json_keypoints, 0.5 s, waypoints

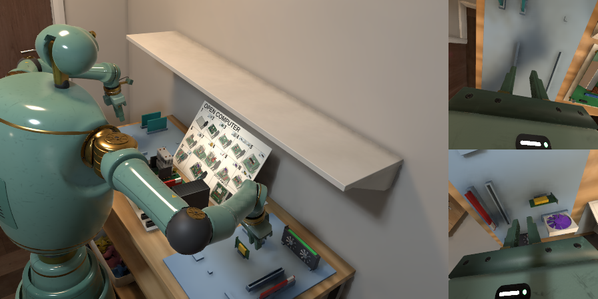R 357 -525 118, 25 -6 -97, 24 97 1, 17. L 484 315 146, 20 -4 -98, -23 -97 0, 29. Base. Camera -404 -942 964, 68 51 -53, 66 -75 11
{"right": {"points": [326.1, -518.6, 233.8, 352.3, -543.0, 117.8, 360.9, -507.4, 118.0]}, "left": {"points": [460.8, 319.6, 263.6, 478.7, 290.7, 146.0, 489.9, 338.5, 146.2]}, "base": [0.0, 0.0, 0.000]}

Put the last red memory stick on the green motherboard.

{"right": {"points": [306.4, -631.3, 188.5, 331.8, -657.6, 72.4, 341.2, -618.2, 72.6]}, "left": {"points": [460.9, 319.6, 263.6, 478.9, 290.7, 145.9, 490.1, 338.6, 146.1]}}
